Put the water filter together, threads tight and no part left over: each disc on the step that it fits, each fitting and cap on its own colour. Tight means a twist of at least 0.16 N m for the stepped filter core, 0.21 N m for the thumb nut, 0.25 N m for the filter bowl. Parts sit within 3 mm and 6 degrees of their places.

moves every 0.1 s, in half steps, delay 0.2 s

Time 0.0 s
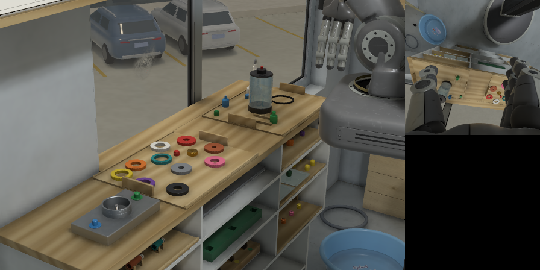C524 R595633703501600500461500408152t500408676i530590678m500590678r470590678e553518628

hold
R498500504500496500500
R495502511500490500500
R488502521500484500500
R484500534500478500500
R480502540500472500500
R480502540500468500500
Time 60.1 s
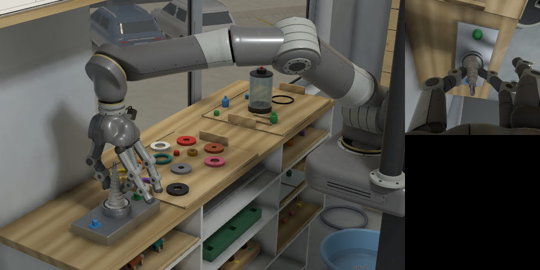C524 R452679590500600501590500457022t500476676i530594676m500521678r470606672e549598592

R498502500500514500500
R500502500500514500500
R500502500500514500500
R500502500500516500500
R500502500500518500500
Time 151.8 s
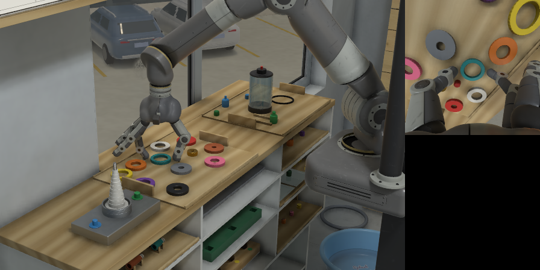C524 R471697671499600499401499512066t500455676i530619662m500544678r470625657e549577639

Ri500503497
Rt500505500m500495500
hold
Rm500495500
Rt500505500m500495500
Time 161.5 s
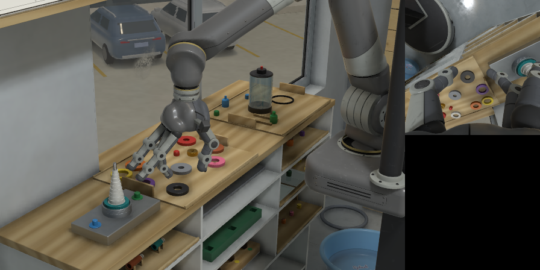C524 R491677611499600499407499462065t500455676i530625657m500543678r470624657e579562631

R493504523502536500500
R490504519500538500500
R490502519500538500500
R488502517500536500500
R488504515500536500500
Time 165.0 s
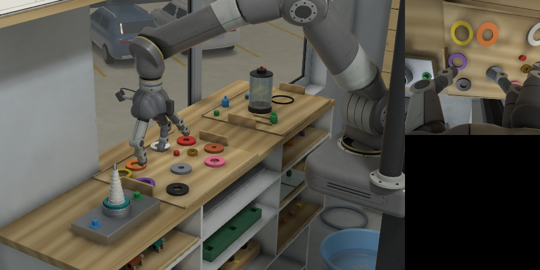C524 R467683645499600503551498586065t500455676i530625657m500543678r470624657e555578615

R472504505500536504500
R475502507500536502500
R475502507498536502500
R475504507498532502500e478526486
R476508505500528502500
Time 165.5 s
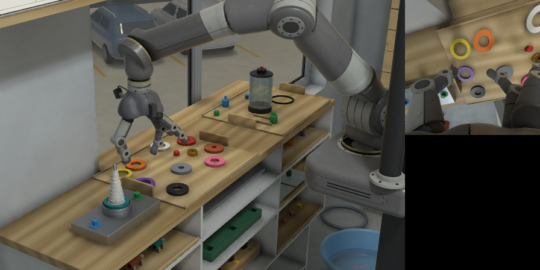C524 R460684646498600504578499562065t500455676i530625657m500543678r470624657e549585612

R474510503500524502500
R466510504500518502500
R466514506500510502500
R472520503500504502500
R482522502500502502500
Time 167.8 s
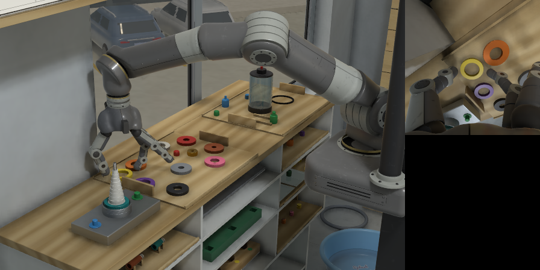C524 R448696647500600503593499538065t500455676i530625657m500543678r470624657e535600610

R500508500
R500504500
R500500500
hold
hold
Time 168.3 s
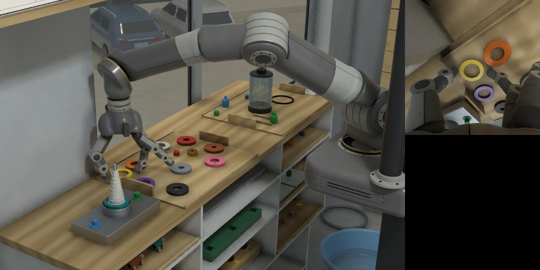C524 R448697647500600503593499538065t500455676i530625657m500543678r470624657e535600610

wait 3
Rt500505500m500495500
hold
R502500500t500505500m500495500
Rt500505500m500495500
Rt500505500m500495500
Rt500505500m500495500
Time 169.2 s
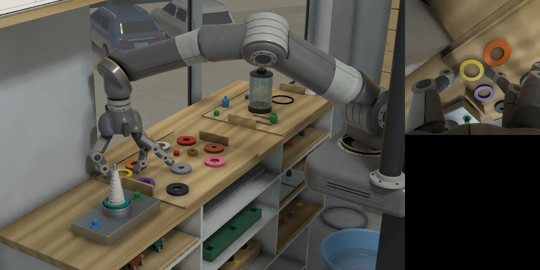C524 R448697647500600503593499538057t500458676i530625657m500538678r470624657e535600610

R500500500500500498500t500501500m500499500
Rt500502499i500498501m500497499r500497503
Ri500497503r500495505
Ri500497503m500496499r500494505
Rt500502500i500494505r500497502
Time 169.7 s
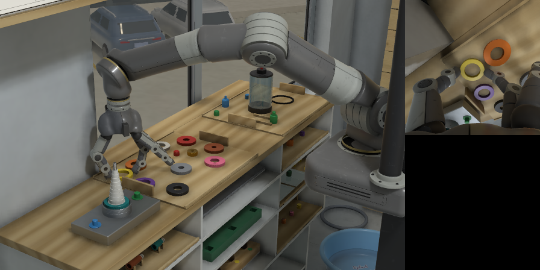C524 R448697647500600503593499538052t500461676i530623658m500536678r470624658e535600610

Ri500497502
hold
hold
R500498500
R500496502
R500492500
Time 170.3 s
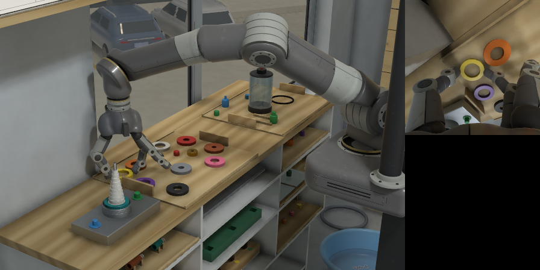C524 R448697647500600503593499538052t500461676i530614666m500536678r470614666e535600610

R500490500
R502488498t500502500r500505496
R502488498t500502500m500498500
R500504502t500505500i500511491m500497501r500510491
R498508502t500505500m500497501
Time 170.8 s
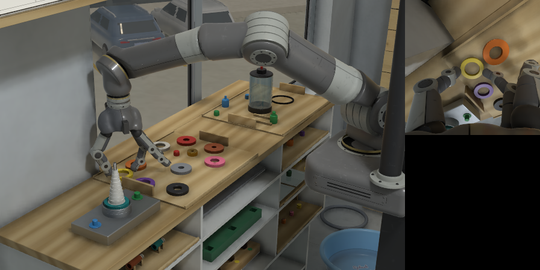C524 R448695647500600503593498538047t500462676i530614666m500533677r470615666e536599610

Rt500505500m500496500r500508493
Rt500505500m500495500
Rt500505500m500495500
Rt500505500m500495500
Rt500493500m500508500r500504496
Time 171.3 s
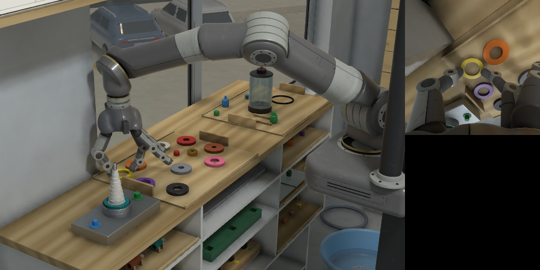C524 R448696647500600503593498538037t500468676i530624657m500528678r470621661e535600610

Rt500481500m500520500
R502500500t500479499
Rt500481499m500511500r500504496
R500500502500500502500t500487499m500502500r500503497
R500500502t500499500
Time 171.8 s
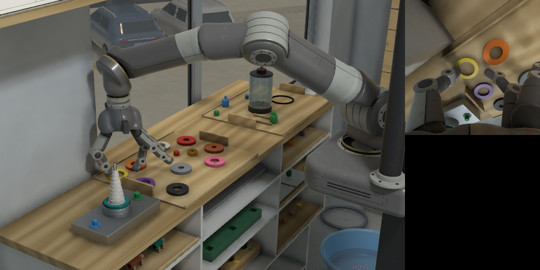C524 R448696647500600503593499538060t500458676i530625657m500541678r470622660e535599610

Rt500505501
Rt500507501
R500498500r500503497
hold
hold
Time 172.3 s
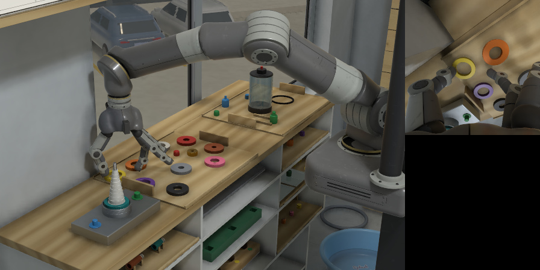C524 R448696647500600503593499538068t500452676i530625657m500543678r470621661e536599610

Rr500503497
R500502500
R500504500r500503497
R500504500r500503497
R500506500r500506494
R500510502
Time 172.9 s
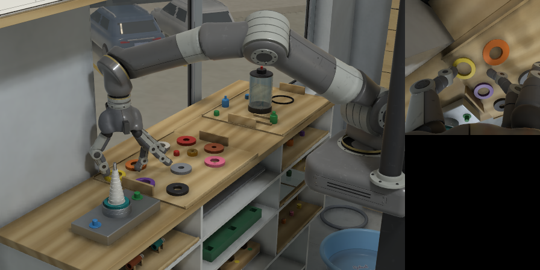C524 R448696647499600503593499538065t500455676i530625657m500543678r470618663e536599610

R500500500
hold
hold
hold
hold
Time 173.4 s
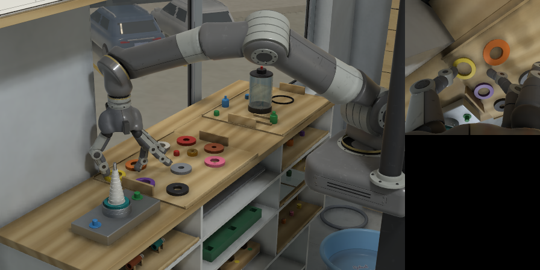C524 R448696647499600503593500538065t500455676i530625657m500543678r470619662e536599610

hold
R502500502t500504500m500496500
Rt500505500m500495500
Rm500495500
Rt500505500m500494500
Rt500505500m500494500
Rt500505500m500494500
Rt500505500m500494500
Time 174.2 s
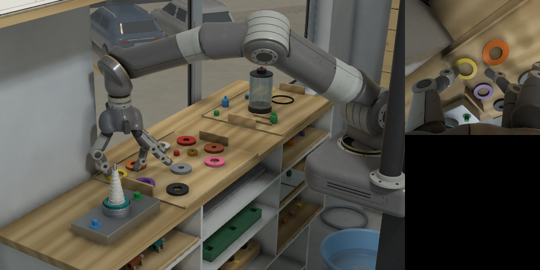C524 R448696647499600503593499538054t500459676i530625657m500537678r470619662e536599610

Rt500505500m500494500
Rt500505500m500494500
Rt500505500m500494500
Rt500505500m500494500
Rt500505500m500494500
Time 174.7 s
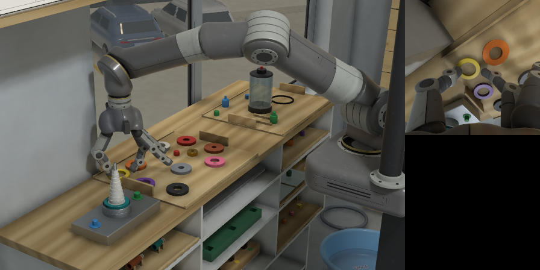C524 R448696647499600503593499538041t500465676i530625657m500529678r470619662e536599610

Rt500505500m500494500
Rt500501500m500494500
Rt500503499m500496498
Rt500507498i500497502m500490496r500503497
Rt500511497i500493506m500485494r500499501
Rt500511497i500492506m500484494r500495504
Ri500492506r500494504
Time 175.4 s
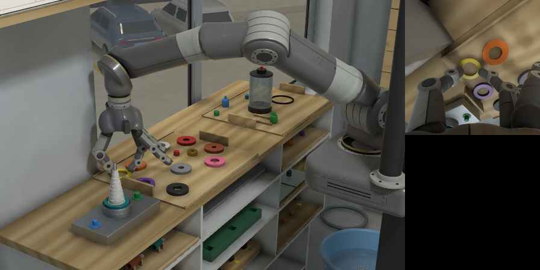C524 R448696647500600503593499538032t500469676i530624658m500524679r470619662e536599610

Ri500492506r500494504
Ri500492505r500494504
Ri500492505r500492505
Ri500492505r500492505
Ri500492505
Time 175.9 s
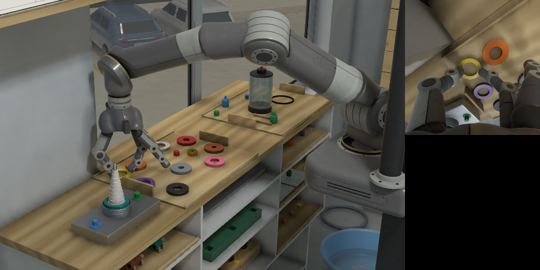C524 R448696647499600503593499538031t500469676i530612667m500524679r470610668e536599610

Ri500492505r500496502
Ri500492504r500497502
hold
Ri500496502r500497501
R500500500i500497501r500499500
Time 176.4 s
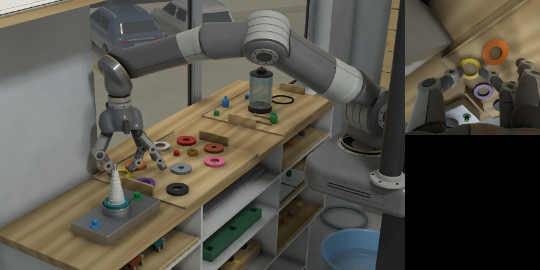C524 R448696647499600503593499538031t500469676i530599675m500524679r470602674e536599610

R500496500
R502492500r500498501
R502490500
R502488500
R502488500
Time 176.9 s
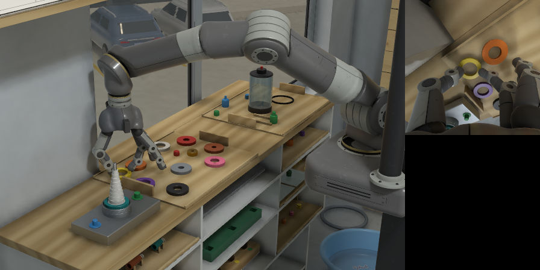C524 R448695647500600503593499538031t500469676i530595676m500523679r470599675e536599610

R500490500
R500494500
hold
hold
R500498502
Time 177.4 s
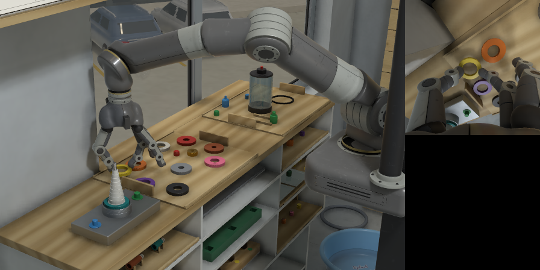C524 R449692647500600503593499538031t500469676i530595676m500523679r470597676e537597610

hold
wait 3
R502492500
R504482498
R511472489500494502500
R520466480502486504500
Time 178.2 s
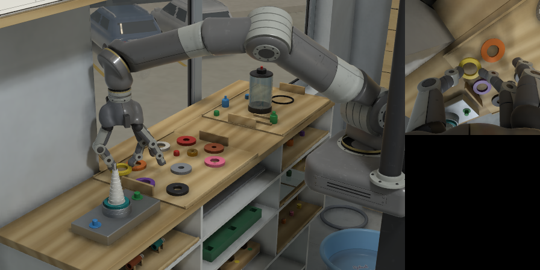C524 R449691647500600503593499538031t500469676i530595676m500523679r470597676e537597611

R529464475502480504500
R537464472505476506500
R540462465507472505500
R545458457507468505500
R549458452509466505500
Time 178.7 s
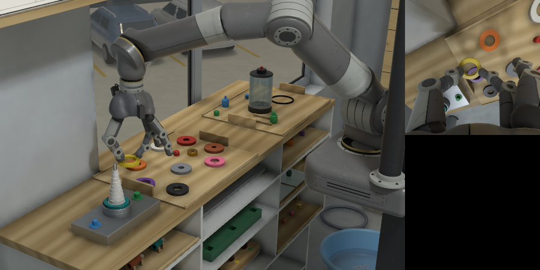C524 R457680639494600506583502556031t500469676i530595676m500523679r470597676e552585607

R553458448509466505500
R551458450509466505500
R547458456511468505500
R541458453511468505500
R534460440510468503500
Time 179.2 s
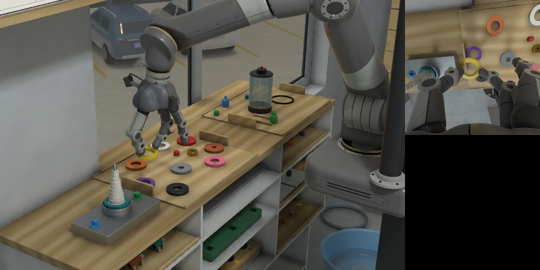C524 R470670628485598510562502578031t500469676i530595676m500523678r470597676e570573607

R515464422510470501500e533480522
R496468410510472501500e507488523
R478476412508476501500e486504500
R466486413506480499500
R459492424504486500500
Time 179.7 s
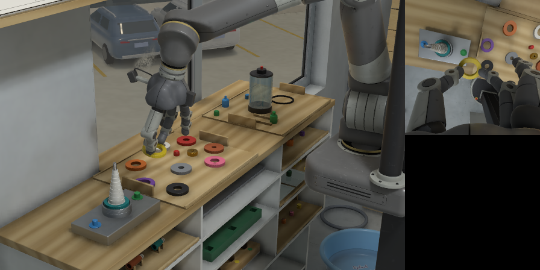C524 R474659608478597514537495593031t500469676i530595676m500523678r470597676e583566612

R457496438502490500500
R455498461500492500500
R453498479500494500500
R457500493
R462500502
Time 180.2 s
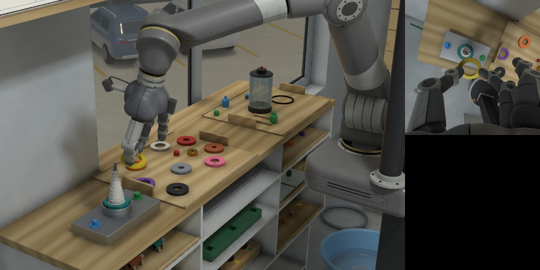C524 R463658591478596515526491596031t500469676i530595676m500523678r470597676e573574603

R467500508
R473502509498500500500
R485506506496500496500
R492510503493500493500
R496514502491498489500
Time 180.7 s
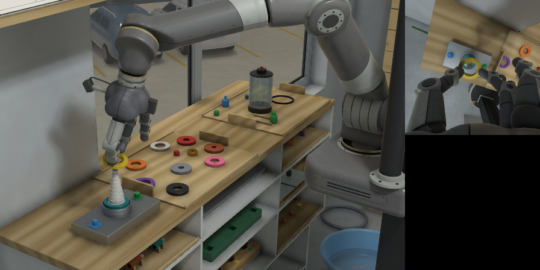C524 R453658591478597514526492596031t500469676i530595676m500523678r470597676e564579601

R496518504490500487500
R494518505490500487500
R494518503493500489500
R496522502493500489500
R498526500490500487500
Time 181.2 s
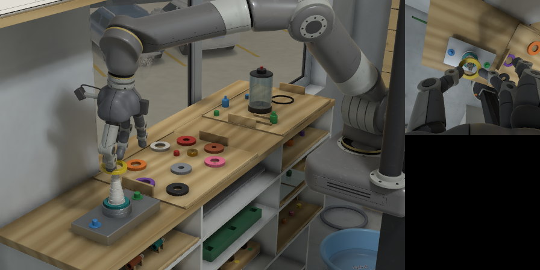C524 R452663592489599506525496597031t500469676i530595676m500523678r470597676e556583604

R496534502493500491500
R496540502497500494500
R498538502
R500532504498500500500
R502524504
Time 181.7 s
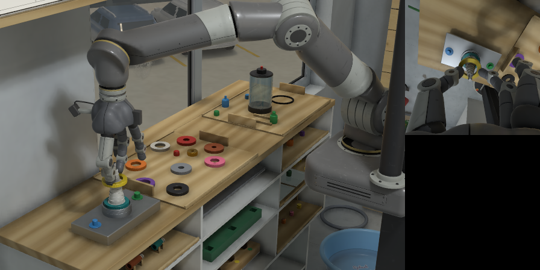C524 R451672592498600502525499597031t500469676i530595676m500523678r470597676e549588605

R504518502
R502514500
R502510500
hold
R500500500
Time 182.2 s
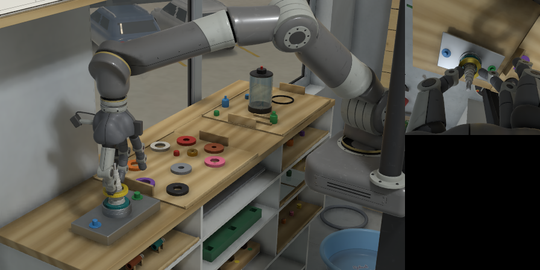C524 R451678593498600501525500597031t500469676i530595676m500523678r470597676e548589604

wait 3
R500500500
R502502500
R500504498
R500504498
R498506500
R500506500
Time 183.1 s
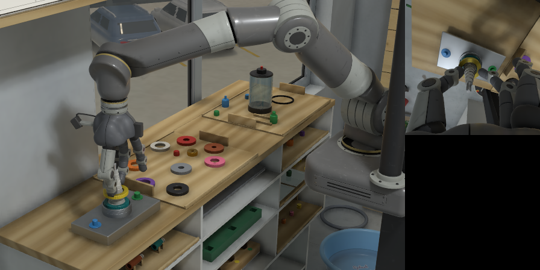C524 R451679592498600501525500597031t500469676i530595676m500523678r470597676e548589604

R500506500
R502508498
hold
R500502500
hold
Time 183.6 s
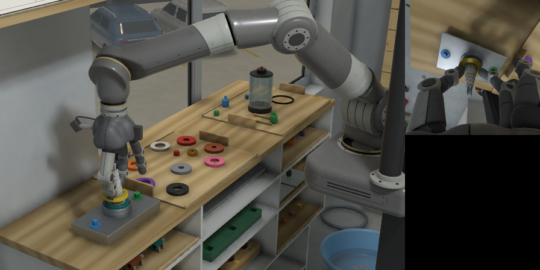C524 R451681592498600501525500597031t500469676i530595676m500523678r470597676e548590604

hold
Rt500509497i500503499m500486495r500502499
R500500500t500503499i500513493m500497498r500513493
Rt500495499i500519489m500509499r500517490
Rt500492500i500522486m500513500r500523484
Rt500491500i500519486m500514500
